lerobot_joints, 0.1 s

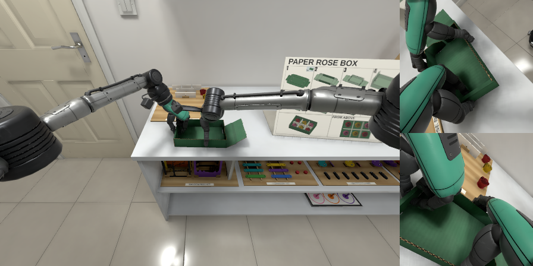R joints 114 21 -111 88 61 -61 80, 636 -20 806, 1 0 -100, 100 -1 1, 96, tips 14 -21 117, 21 119 116, 3 117 119, -13 121 112, -29 109 98. L joints 99 22 -86 53 109 -75 -65, 641 94 802, 0 17 -98, 3 98 17, 0, tips 16 -38 122, 17 -53 123, 6 -45 62, -10 -42 56, -22 -42 51. Torso joints 149. Base. Head 0 27. Camera 202 1 1193, 74 0 -67, 0 -100 0
{"right_j1.pos": 114.1, "right_j2.pos": 21.4, "right_j3.pos": -111.0, "right_j4.pos": 87.8, "right_j5.pos": 60.9, "right_j6.pos": -61.0, "right_j7.pos": 79.9, "right_grip.pos": 100, "right_thumb_x.pos": 14.2, "right_thumb_y.pos": -21.2, "right_thumb_z.pos": 117.0, "right_index_x.pos": 20.7, "right_index_y.pos": 119.4, "right_index_z.pos": 115.6, "right_middle_x.pos": 3.5, "right_middle_y.pos": 116.9, "right_middle_z.pos": 119.1, "right_ring_x.pos": -12.7, "right_ring_y.pos": 121.4, "right_ring_z.pos": 112.2, "right_little_x.pos": -28.6, "right_little_y.pos": 109.2, "right_little_z.pos": 98.4, "left_j1.pos": 98.7, "left_j2.pos": 22.2, "left_j3.pos": -86.5, "left_j4.pos": 52.9, "left_j5.pos": 109.2, "left_j6.pos": -75.3, "left_j7.pos": -64.7, "left_grip.pos": 0, "left_thumb_x.pos": 15.9, "left_thumb_y.pos": -37.7, "left_thumb_z.pos": 122.2, "left_index_x.pos": 17.3, "left_index_y.pos": -53.1, "left_index_z.pos": 122.6, "left_middle_x.pos": 6.4, "left_middle_y.pos": -45.5, "left_middle_z.pos": 62.5, "left_ring_x.pos": -10.4, "left_ring_y.pos": -42.0, "left_ring_z.pos": 56.2, "left_little_x.pos": -21.8, "left_little_y.pos": -41.9, "left_little_z.pos": 50.7, "t1.pos": 149.0, "forward.pos": 0.0, "left.pos": 0.0, "turn_left.pos": 0.0, "pan.pos": 0.3, "tilt.pos": 27.5}

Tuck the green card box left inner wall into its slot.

{"right_j1.pos": 113.8, "right_j2.pos": 21.2, "right_j3.pos": -111.0, "right_j4.pos": 87.3, "right_j5.pos": 61.6, "right_j6.pos": -60.7, "right_j7.pos": 79.3, "right_grip.pos": 100, "right_thumb_x.pos": 14.4, "right_thumb_y.pos": -18.8, "right_thumb_z.pos": 117.9, "right_index_x.pos": 21.5, "right_index_y.pos": 117.2, "right_index_z.pos": 116.8, "right_middle_x.pos": 3.6, "right_middle_y.pos": 115.2, "right_middle_z.pos": 119.6, "right_ring_x.pos": -12.8, "right_ring_y.pos": 121.2, "right_ring_z.pos": 112.3, "right_little_x.pos": -28.1, "right_little_y.pos": 107.5, "right_little_z.pos": 99.5, "left_j1.pos": 98.4, "left_j2.pos": 21.9, "left_j3.pos": -86.5, "left_j4.pos": 52.4, "left_j5.pos": 109.0, "left_j6.pos": -75.2, "left_j7.pos": -65.0, "left_grip.pos": 0, "left_thumb_x.pos": 19.9, "left_thumb_y.pos": -64.2, "left_thumb_z.pos": 109.7, "left_index_x.pos": 20.6, "left_index_y.pos": -33.2, "left_index_z.pos": 112.7, "left_middle_x.pos": 6.3, "left_middle_y.pos": -45.5, "left_middle_z.pos": 62.3, "left_ring_x.pos": -10.6, "left_ring_y.pos": -42.3, "left_ring_z.pos": 56.0, "left_little_x.pos": -21.5, "left_little_y.pos": -41.9, "left_little_z.pos": 50.6, "t1.pos": 148.8, "forward.pos": 0.1, "left.pos": 0.0, "turn_left.pos": 0.0, "pan.pos": 0.2, "tilt.pos": 27.3}
